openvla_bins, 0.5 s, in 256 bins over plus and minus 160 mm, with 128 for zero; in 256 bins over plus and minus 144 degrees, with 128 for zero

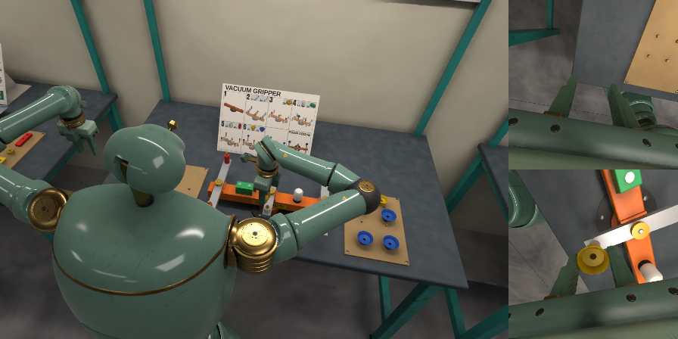R 35 89 1092, -3 69 72, 36 -67 65, 40. L -576 -67 1118, -3 69 72, 98 16 -12, 45. Base. Camera 1019, 3 -69 -72

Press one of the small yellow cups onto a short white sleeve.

138 138 134 128 128 128 69 128 128 128 128 128 128 104 128 128 128
